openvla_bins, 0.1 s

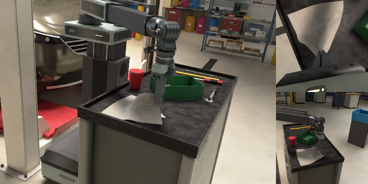R 81 26 1017, -10 93 37, 46 -29 84, 3. Camera 1414, 9 -93 -36

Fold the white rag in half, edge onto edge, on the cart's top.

128 130 129 128 128 128 10
